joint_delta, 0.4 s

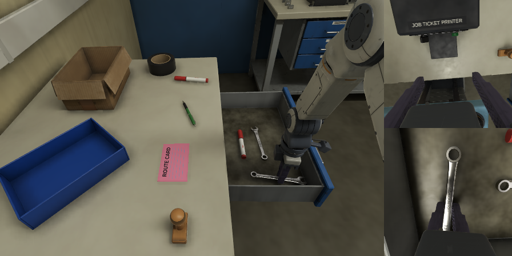R joints 92 53 109 0 18 -83, 267 -592 725, 0 0 -100, -14 -99 0, 13. L joints -44 20 69 0 91 44, 591 -119 1162, 0 0 -100, 0 -100 0, 80. Torso joints 666. Camera 503 -180 1348, 6 -72 -70, -100 -4 -5

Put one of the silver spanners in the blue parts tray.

R494374529501598504495
